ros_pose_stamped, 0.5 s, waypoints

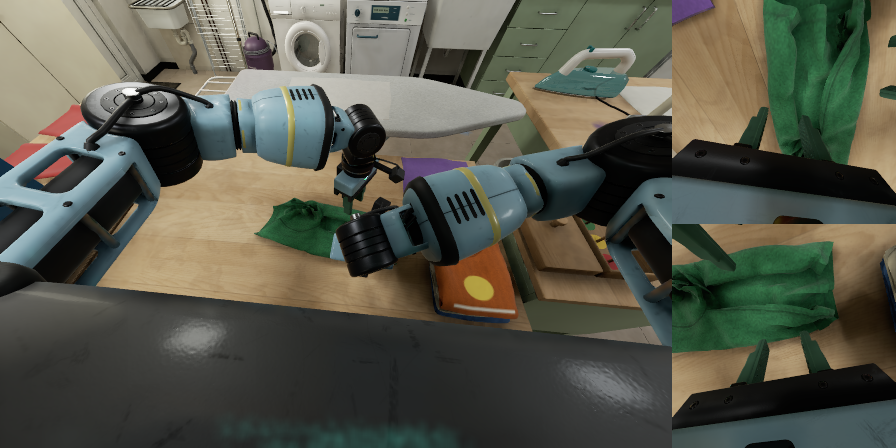R 389 -27 863, 37 -3 -93, -9 -100 0, 44. L 530 -3 872, 0 0 -100, -87 50 0, 44. Base. Head 6 57. Camera 168 7 1331, 54 5 -84, 10 -100 0
right_pose: {position: {x: 0.3887, y: -0.0268, z: 0.8635}, orientation: {x: 0.981, y: -0.046, z: 0.188, w: 0.007}}
right_gripper: {position: 0.0444}
left_pose: {position: {x: 0.5296, y: -0.0031, z: 0.8720}, orientation: {x: 0.502, y: -0.865, z: -0.002, w: 0.001}}
left_gripper: {position: 0.0439}
base: {forward: 0.0000, left: 0.0000, turn_left: 0.000}
head: {pan: 0.099, tilt: 1.001}

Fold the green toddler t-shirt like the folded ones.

right_pose: {position: {x: 0.3914, y: -0.0625, z: 0.8585}, orientation: {x: 0.989, y: -0.048, z: 0.142, w: 0.006}}
left_pose: {position: {x: 0.5236, y: -0.0470, z: 0.8666}, orientation: {x: 0.228, y: -0.974, z: -0.001, w: 0.003}}
base: {forward: 0.0001, left: 0.0000, turn_left: 0.000}
